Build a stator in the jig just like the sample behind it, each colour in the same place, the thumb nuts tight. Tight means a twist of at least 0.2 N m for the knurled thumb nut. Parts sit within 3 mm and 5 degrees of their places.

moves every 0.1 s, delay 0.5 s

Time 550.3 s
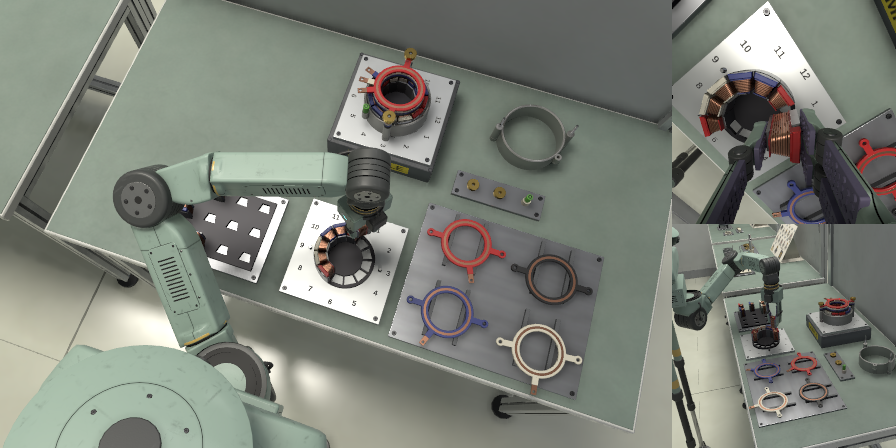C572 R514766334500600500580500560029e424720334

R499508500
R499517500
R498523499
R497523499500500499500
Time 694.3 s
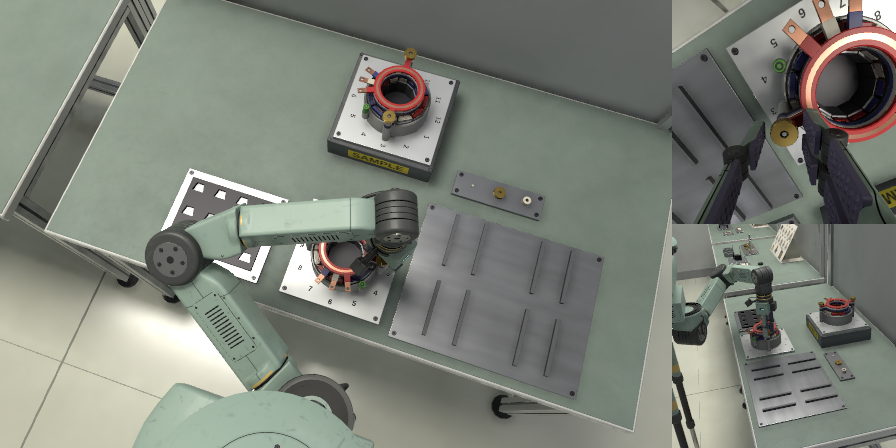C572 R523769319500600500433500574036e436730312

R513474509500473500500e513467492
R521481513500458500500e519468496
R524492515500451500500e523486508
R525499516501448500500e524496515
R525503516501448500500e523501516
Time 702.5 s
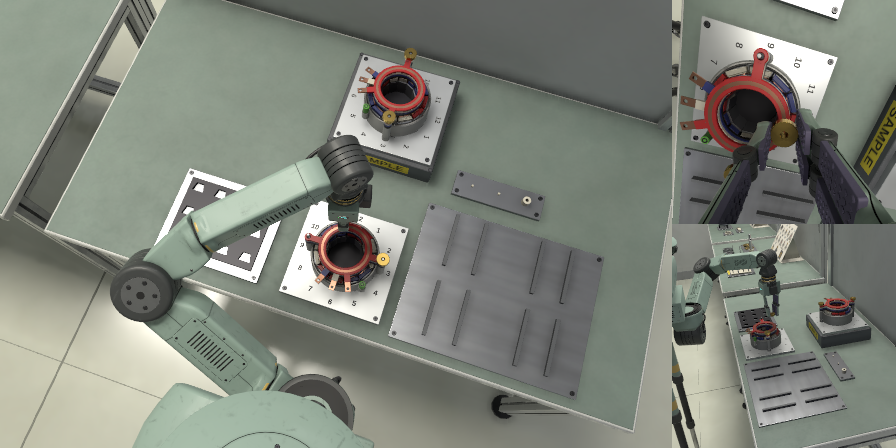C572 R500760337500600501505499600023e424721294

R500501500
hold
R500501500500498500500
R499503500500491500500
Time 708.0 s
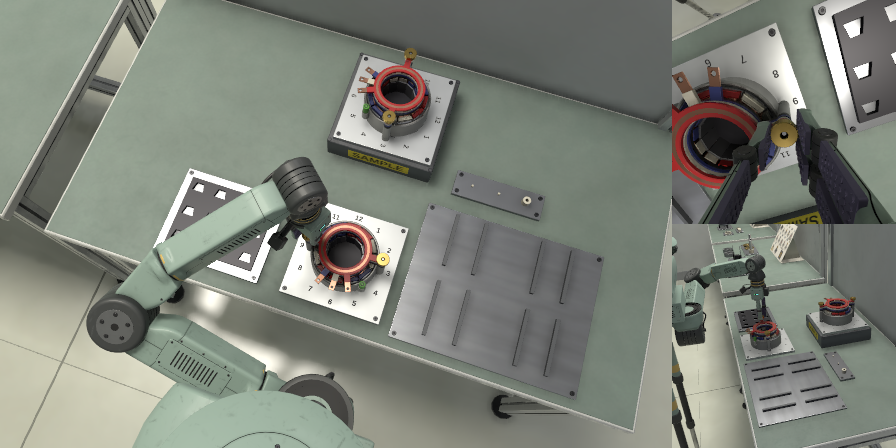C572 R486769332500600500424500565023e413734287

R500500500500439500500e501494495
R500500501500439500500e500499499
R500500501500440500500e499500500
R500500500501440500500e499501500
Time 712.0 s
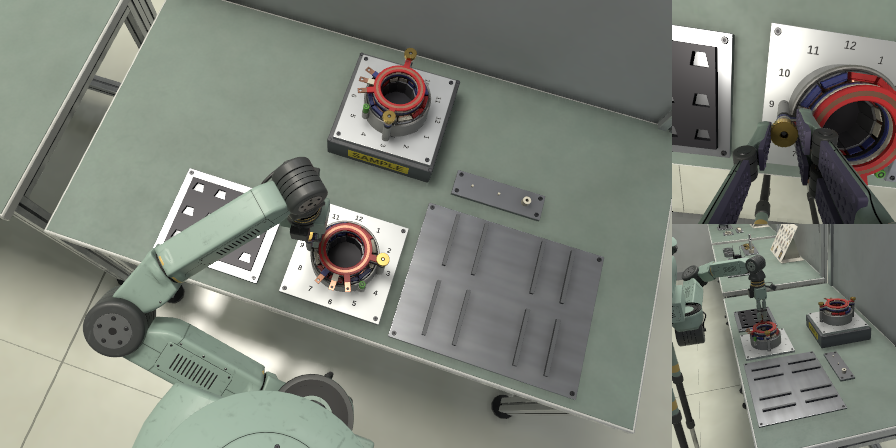C572 R486769332500600500595500469023e413730284

R500500500500561500500e500498499
R500500500500561500500e500501501
R500500500500561500500e500502501
R501500500500561500500e500500500
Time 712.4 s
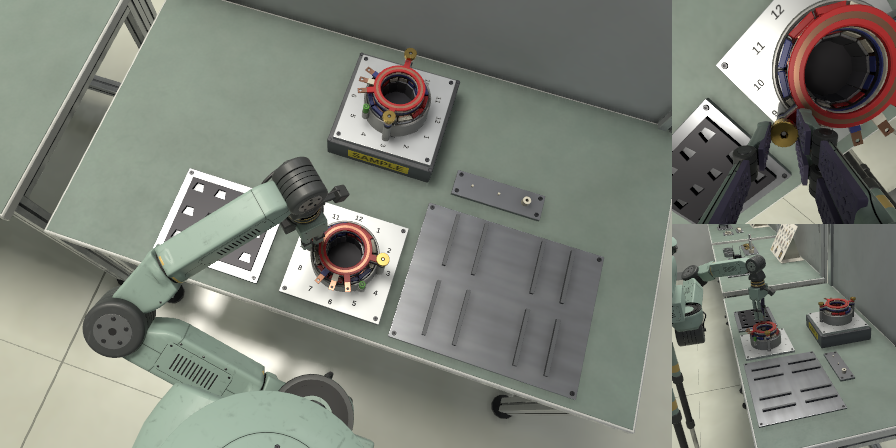C572 R486769332500600500536500407023e413730284

R501500500500562500500e500500500
R501500500500562500500e500501501
R500500500500561500500e499500499
R500500500500561500500e500500500
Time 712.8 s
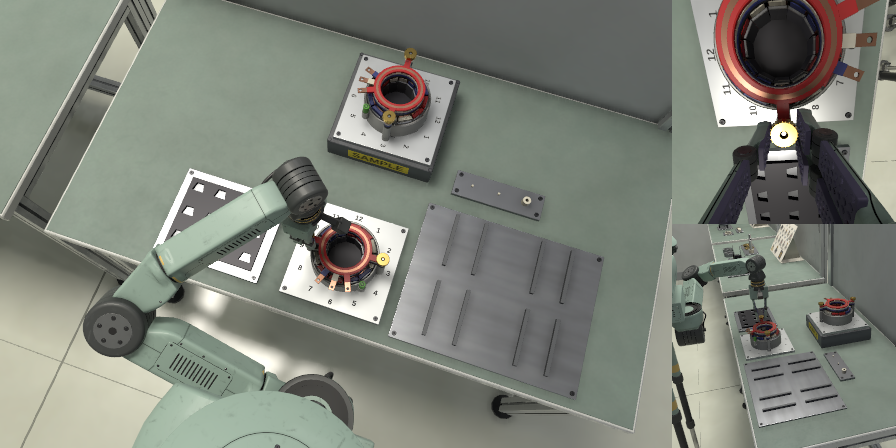C572 R486769332500600500451500413023e413731285

R500500500500560500500e500503502
R500500500500548500500
R501500500500537500500e499512507
R501500500500519500500
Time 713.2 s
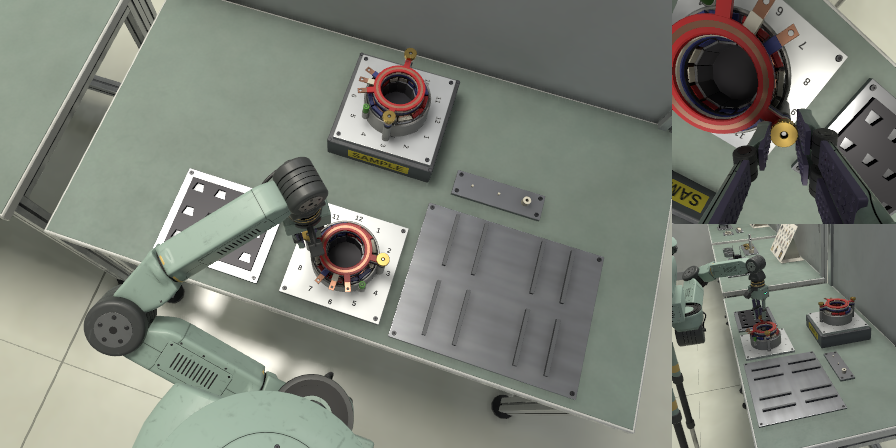C572 R486769332500600500402500482023e413731285

R501500500500508500500
hold
hold
R500500500500487500510
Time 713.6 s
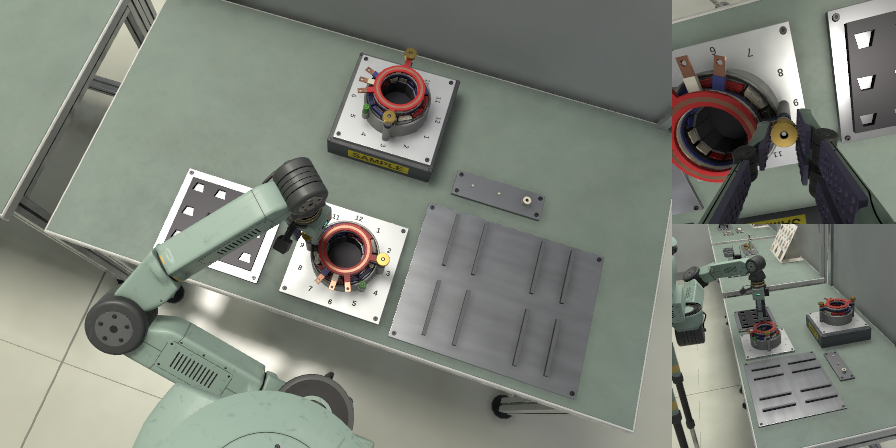C572 R486769332500600500419500559023e413733286

R500500500500473500509
R500500500500457500500
R500500500500446500500e503470482
R500500500500440500500e503477486
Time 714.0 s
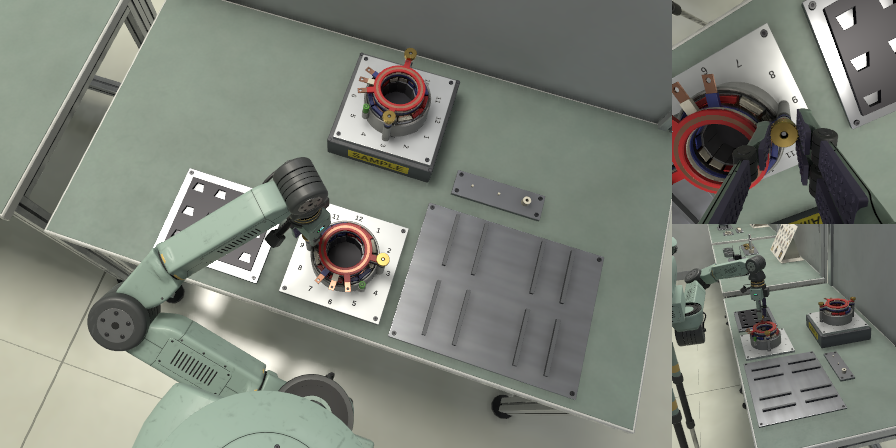C572 R486769332500600500431500573023e413735287

R500500500500439500500e501489492
R500500500500439499500e500497496
R500500500500439500500e499500499
R500500500500439500500e500500500
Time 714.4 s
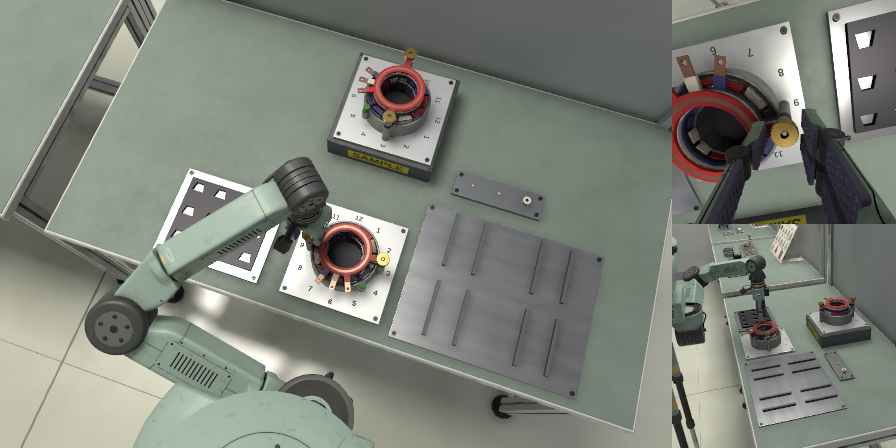C572 R486769332500600500411500545033e413731285

R500500500500439500500e500500500
R500500500500439500500e499500499
R500500500500440500500e499502501
R500500500500439500500e500501500
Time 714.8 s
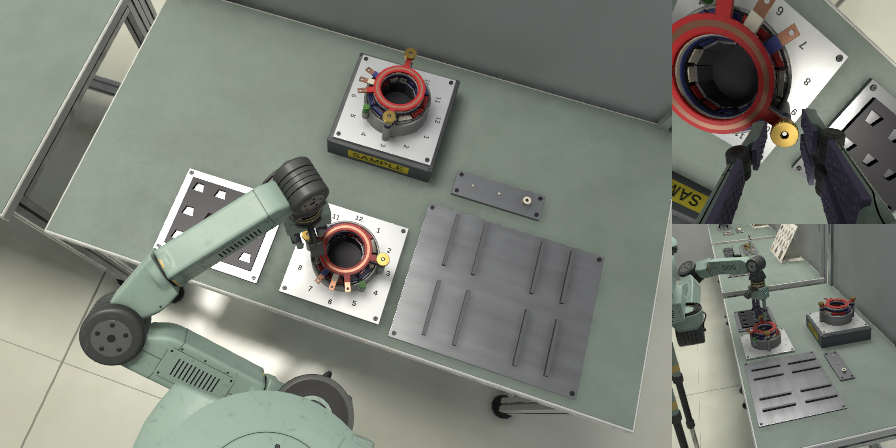C572 R486769333500600500408500461033e414724280

R500500500500438500500e500501500
R500500500500439500500e500500500
R500500500500438500500e499502501
R500500500500439500500e500500500
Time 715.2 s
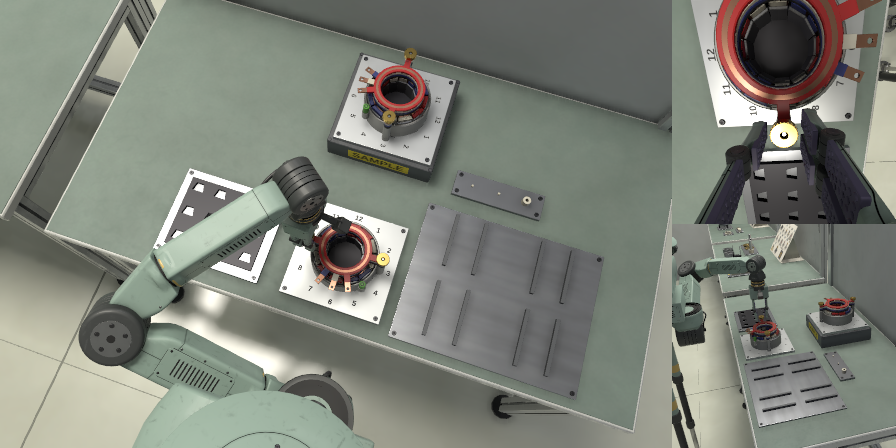C572 R486769332500600500472500404033e414724280

R500500500500439500500e501496498
R499500500500440500500e501498499
R499500500500440500500e499504502
R500500500500438500500e500503502
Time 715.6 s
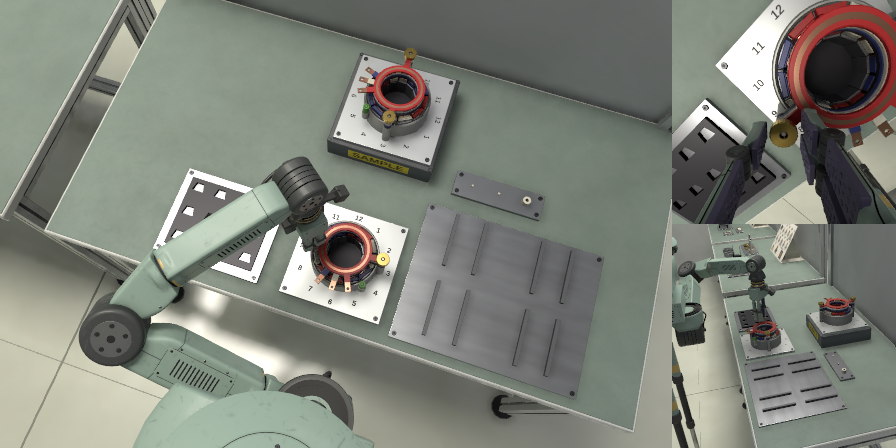C572 R486769332500600500556500417033e414724280

R501500500500438500500e501497499
R500500499500438500500e502497499
R500500499500439500500e500503502
R500500500500440500500e500503502
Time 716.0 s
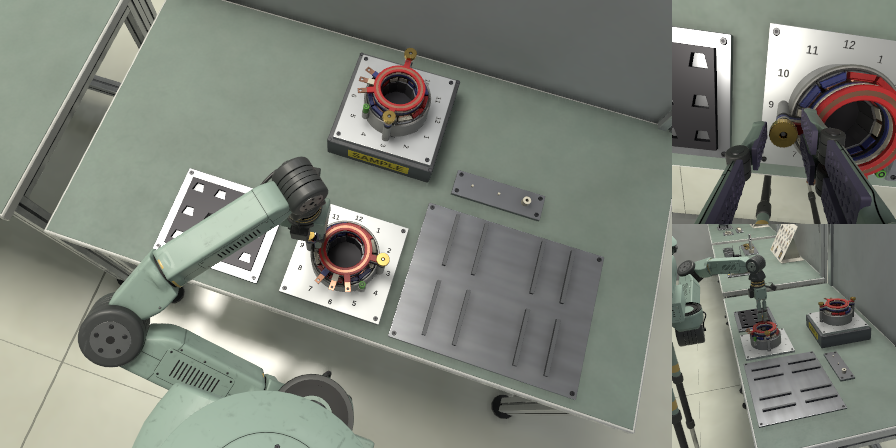C572 R486769332500600500599500489033e414723280

R500500500500442500500e501497499
R500499500500451500500e501496499
R500500500500466500486e500502502
R500500500500493500500e498512507
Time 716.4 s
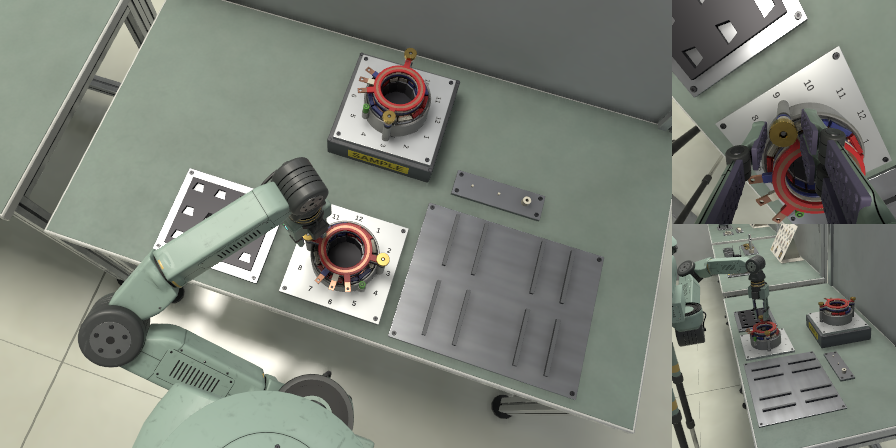C572 R486769332500600500571500571033e414723280

R500500500500518500500
R500500500500541500500
R500500500500554500500e499513509
R500500500499560500494e500503503
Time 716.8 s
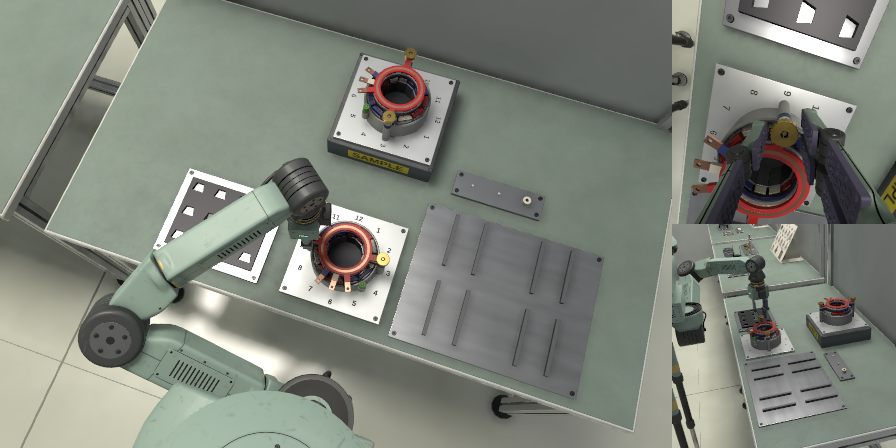C572 R486769332500600500498500600033e414723280

R500500500500562500500e501500501
R500500500500561500500e501502502
R500500500500562500500e501499500
R500500500500562500500e501499500
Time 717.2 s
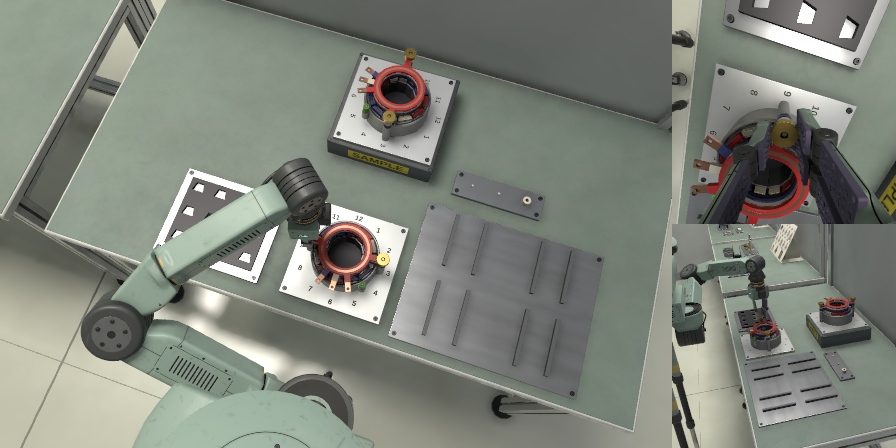C572 R486769332500600500514500599024e413730283

R500500500500562500500e500502501
R500500500500560500500e501500501
R500500500500561500500e501495498
R500500500500562500500e501496498
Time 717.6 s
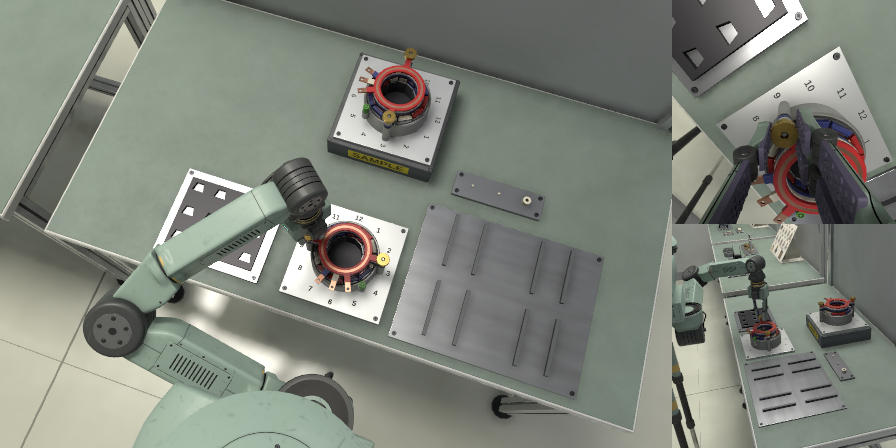C572 R486769332500600500585500553023e413731284

R500500500500562500500e500501501
R500500500500562500500e500500500
R500500500500561500500e501498500
R500500500500561500500e500503502
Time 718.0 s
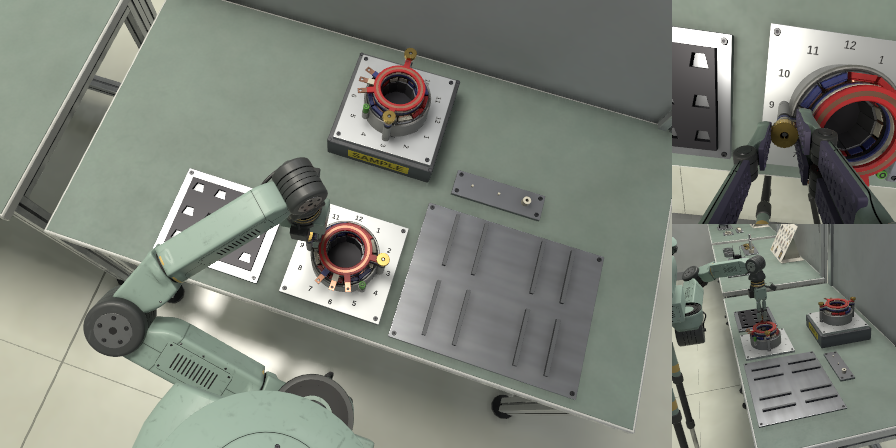C572 R486769333500600500595500468023e413731285

R500500500500562500500e500502502
R500500500500561500500e500498499
R500500500500562500500e500500500
R500500500500561500500e499503501
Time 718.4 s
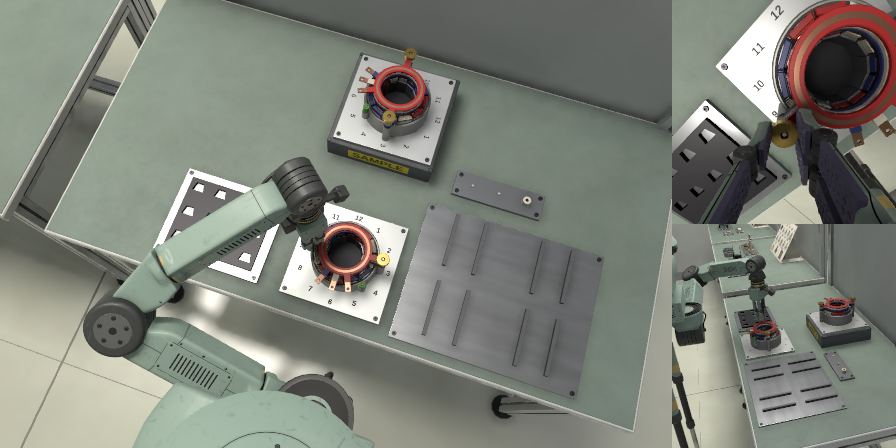C572 R486769333500600500536500407023e413731284

R500500500501562500500e500500500
R500500500501562500500e500499499
R500500500500562500500e500502501
R500500500500562500500e500501500
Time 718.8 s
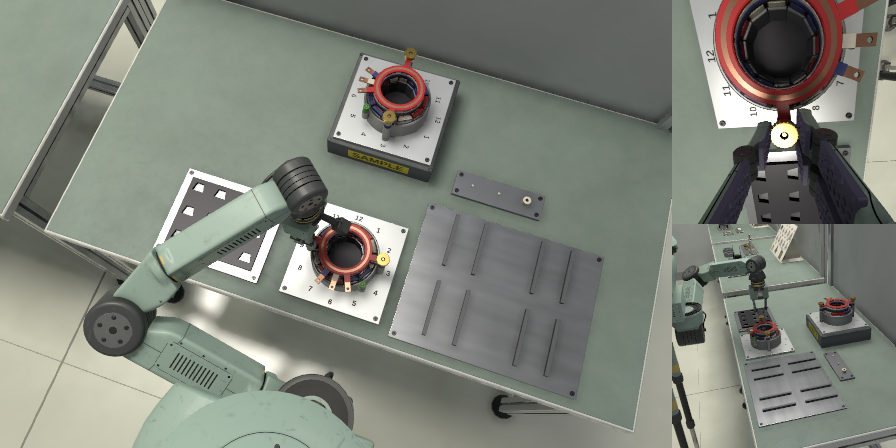C572 R486769332500600500451500413023e413731284

R500500500500560500500e499509505
R500500500500549500500
R500500500500537500500
R500500500500520500500
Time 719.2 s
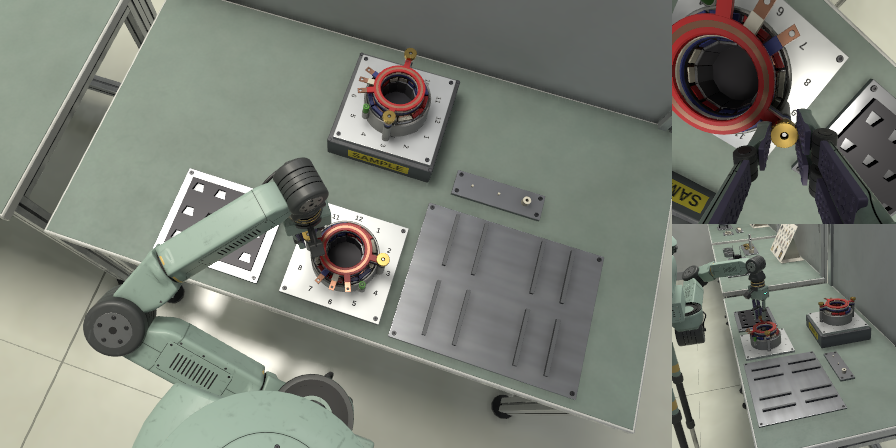C572 R486769332500600500402500482023e413731285

hold
hold
hold
R501500500500488500510e500490494
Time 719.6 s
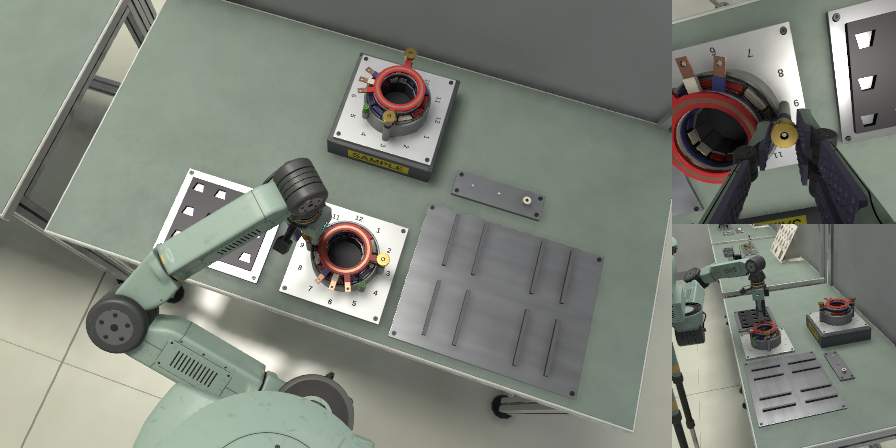C572 R486769332500600500420500559023e413735287

R501500500500473500509
R500499500500457500500
R500500500500446500500e502472483
R499500501500440500500
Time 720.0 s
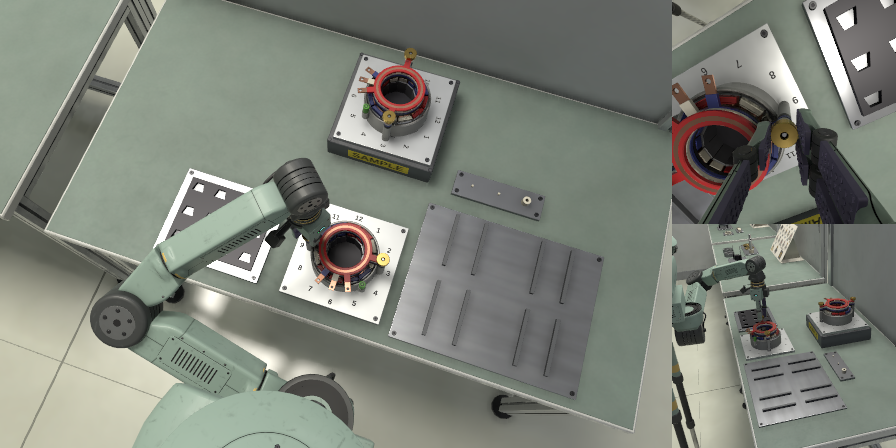C572 R486769332500600500431500573023e413738289

R500500500500439500500e502481488
R500499500501439499500e500497497
R500500500501439499500e500500499
R500500500500439500500e500498498
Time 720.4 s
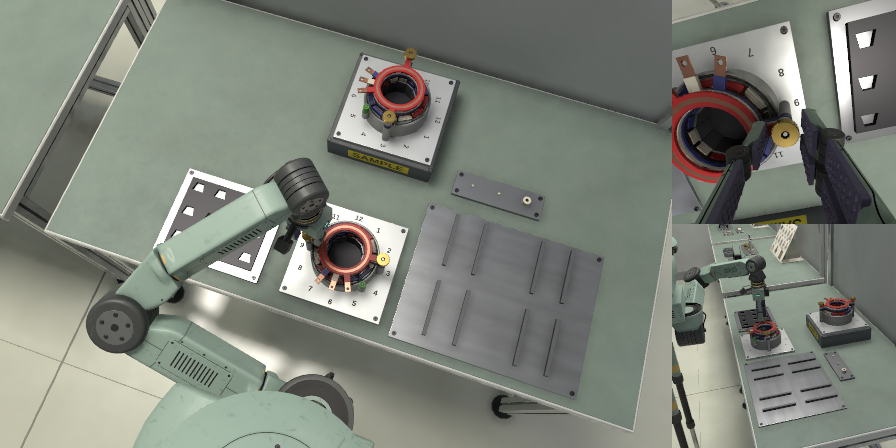C572 R486769332500600500411500545032e413732285

R500500500500438500500e501499500
R500500500500438500500e499504502
R499500500500440500500e499502501
R500500500500439500500e500498499
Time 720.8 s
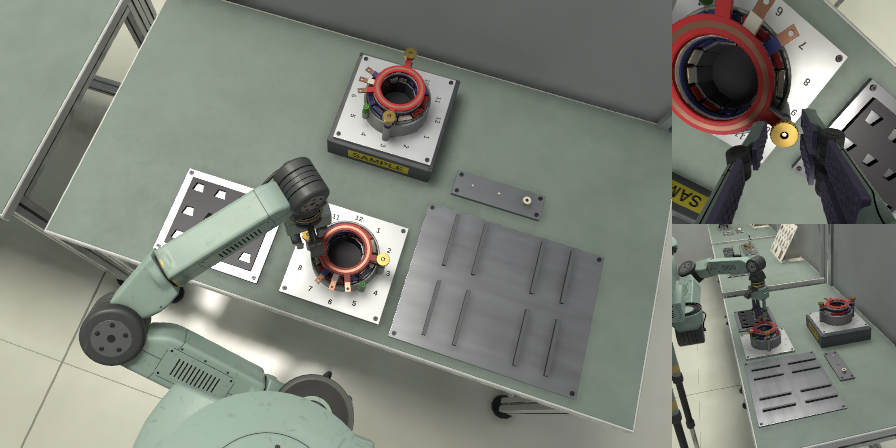C572 R486769332500600500408500461032e414724281

R500500500500438500500e500499499
R500500500500440500500e499504502
R500500500500439500500e499502500
R500500500500438500500e500498498
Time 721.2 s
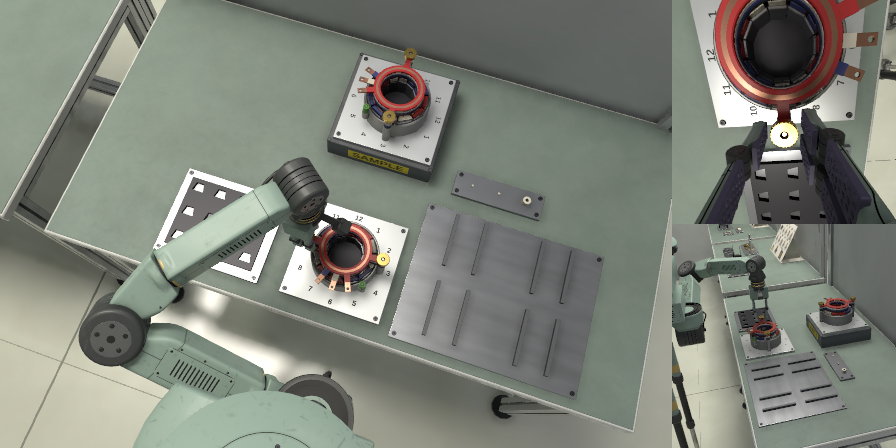C572 R486769332500600500471500404032e414724280

R500500500500439500500e500500500
R500500500500439500500e500500500
R500500500500440500500e500500500
R500500500500439500500e500499499
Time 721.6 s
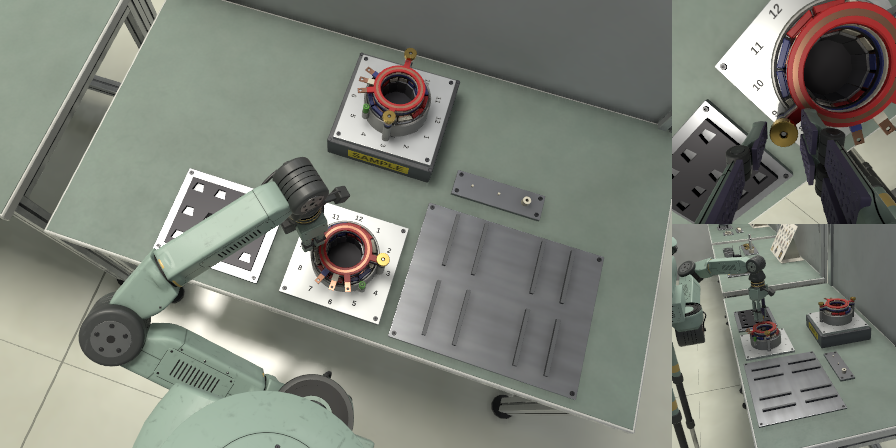C572 R486769332500600500554500416032e414724281

R500500500500440500500e499502501
R500500500500440500500e500501500
R500500500500438500500e500501501
R500500500500439500500e500499499
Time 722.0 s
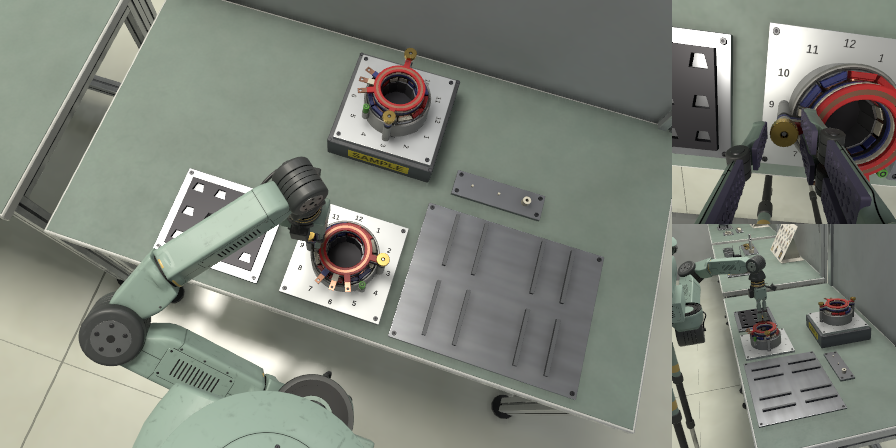C572 R486769333500600500599500489032e414724280

R500500500500441500500e500502502
R500500499500450500500e501499500
R500500500500466500486e500501501
R500500500500492500500
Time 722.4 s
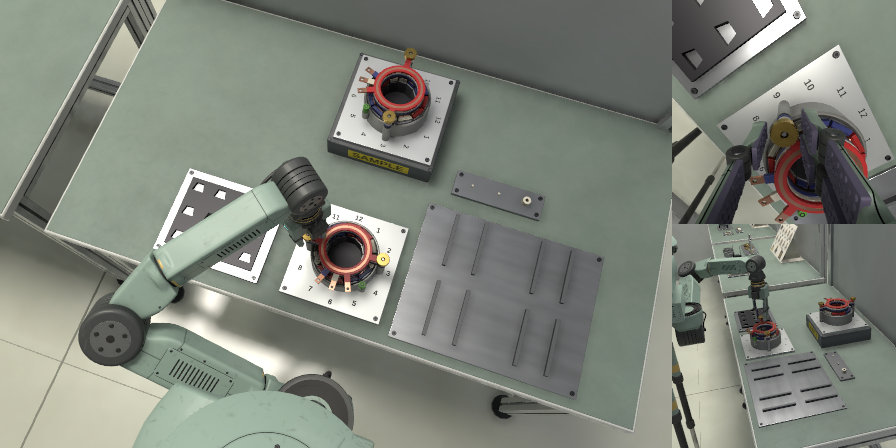C572 R486769332500600500572500569032e414724280

R500500500500518500500e498516510
R500500500500541500500
R500500500500555500500e499515510
R500500500500561500500e500502502
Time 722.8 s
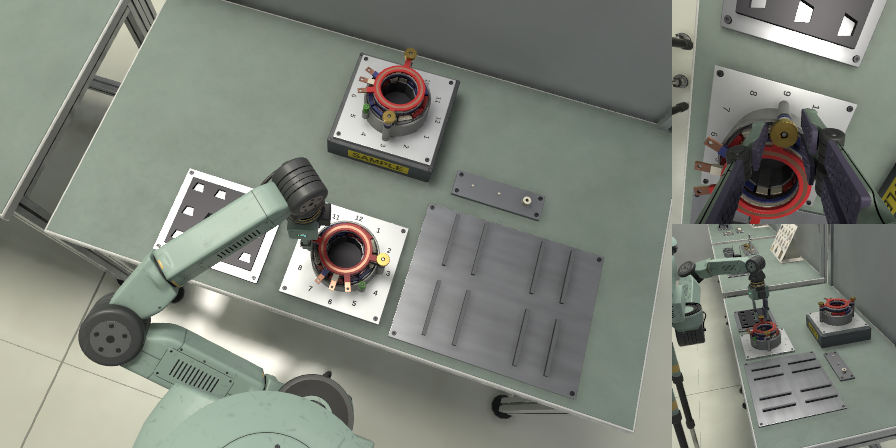C572 R486769332500600500500500600032e414724280

R500500500500561500494e500500500
R500500500500562500500e500502501
R500500500500561500500e501499500
R500500500500561500500e500500500
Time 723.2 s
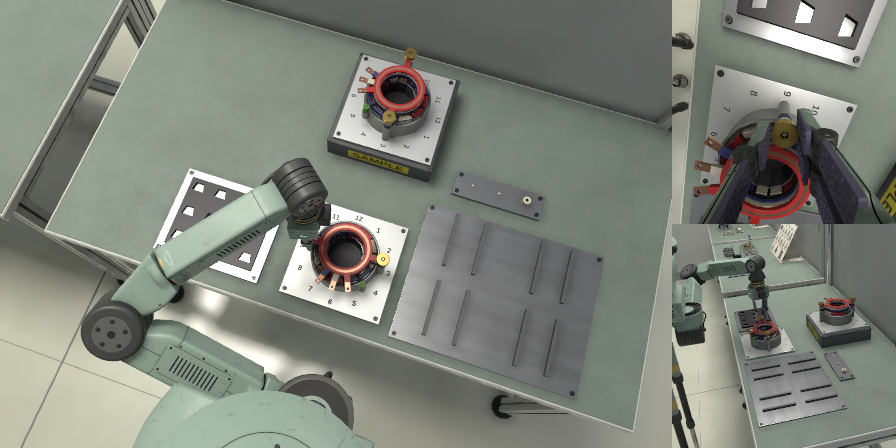C572 R486769332500600500516500599024e413730283

R500500500500561500500e500503502
R500500500500561500500e500500500
R500500500500561500500e501497499
R500500500500562500500e500501501
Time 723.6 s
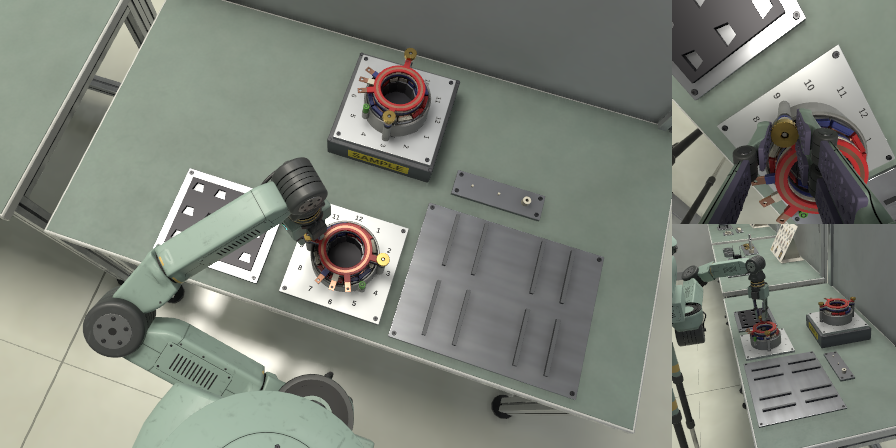C572 R486769332500600500586500551023e413731284

R500500500500562500500e500503502
R500500500500561500500e500500500
R500500500500561500500e501495497
R500500500500562500500e500498499
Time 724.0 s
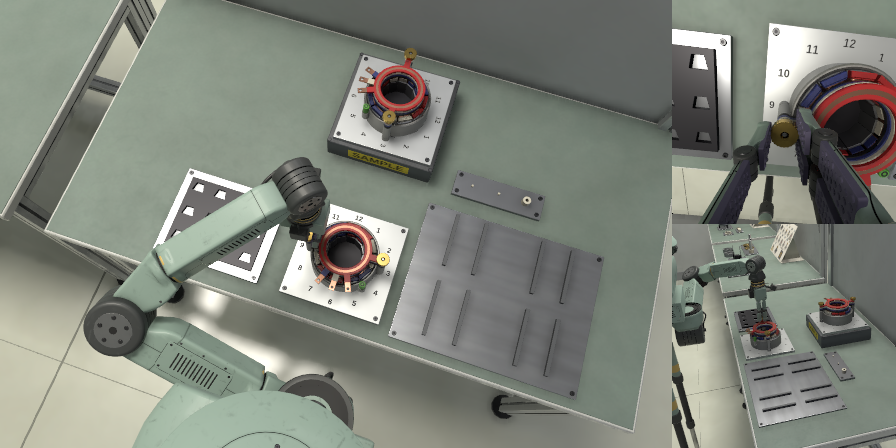C572 R486769333500600500594500467023e413731285

R500500500500562500500e500500500
R500500500500562500500e500498499
R500500500500562500500e500500500
R500500500500561500500e500502502
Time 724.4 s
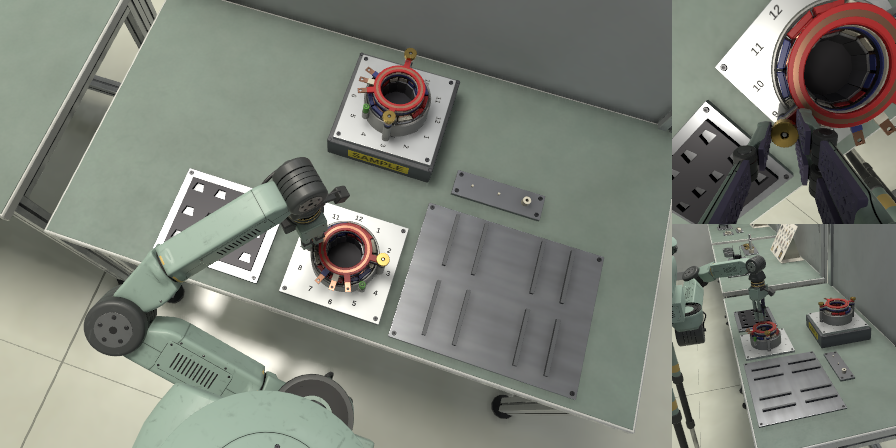C572 R486769333500600500534500406023e413731285

R500500500500561500500e500500500
R500500500500561500500e500499499
R500500500500562500500e500502501
R500500500500562500500e499501500
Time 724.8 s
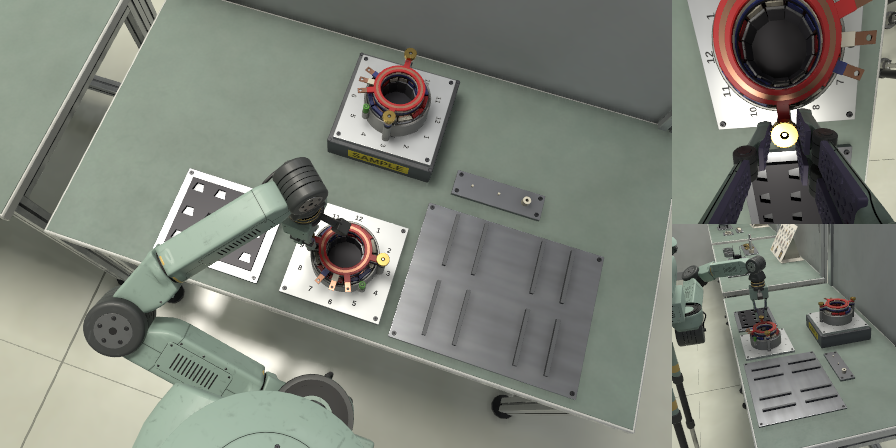C572 R486769332500600500449500414023e413731284

R500500500500560500500e499508505
R500500500500550500500
R500500500500537500500
R500500500500520500500
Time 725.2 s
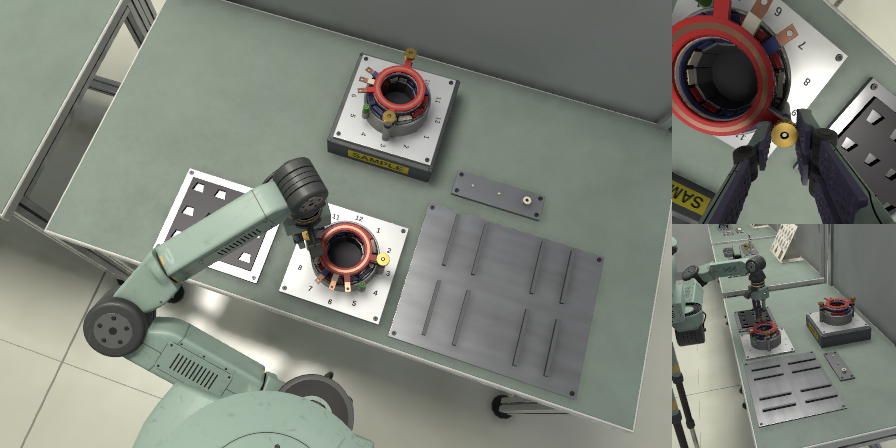C572 R486769332500600500401500484023e413731284

hold
hold
hold
R500500500500488500510e500490494
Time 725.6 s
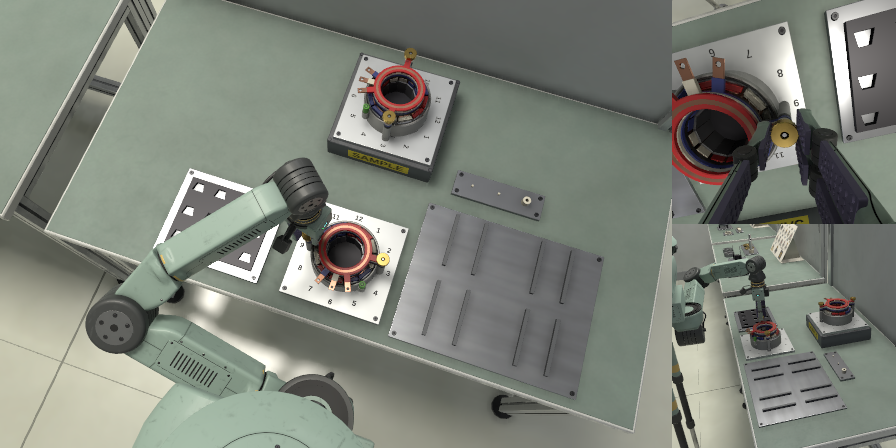C572 R486769332500600500421500561023e413734287

R500500500500473500509
R500500500500457500500
R501500500500447500500
R500499501500440500500
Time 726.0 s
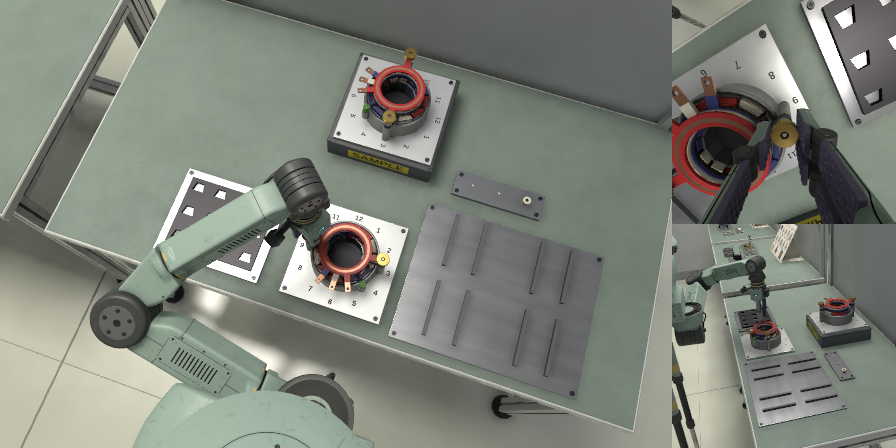C572 R486769332500600500433500574023e413737288

R500499500500440499500e502482487
R500500500501439500500e500494494
R500501500501440500500e500498498
R500500501500439500500e500497498
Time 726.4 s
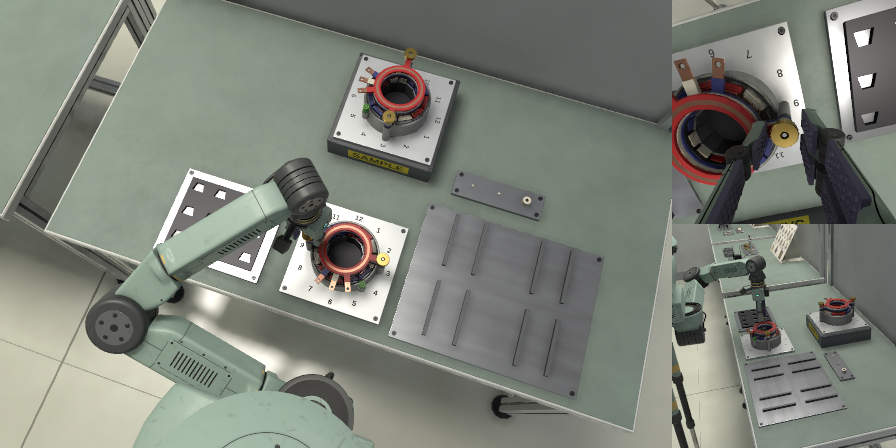C572 R486770332500600500412500547032e413732285

R500499500500439499500e500500500
R500500500500440500500e499505503
R500500500500440500500e499502501
R500500500500439500500e500499499
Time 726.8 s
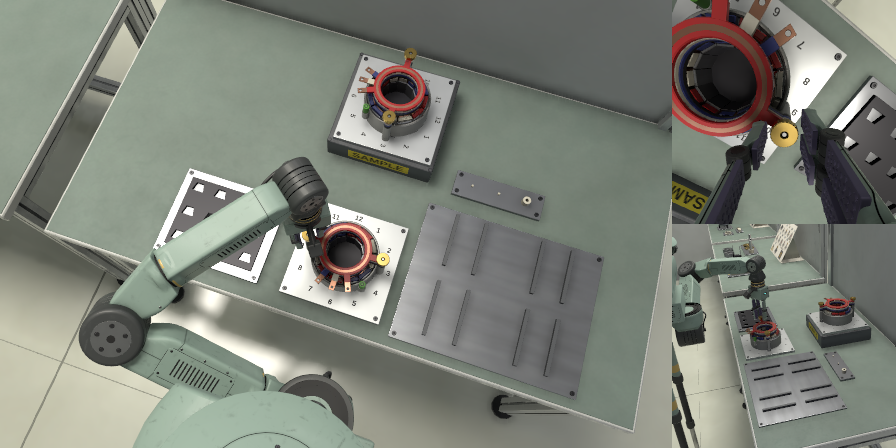C572 R486769332500600500407500464032e414724280

R499500500500440500500e500500499
R499500500500439500500e500500499
R500500500500439500500e500500500
R500500500500440500500e500500500
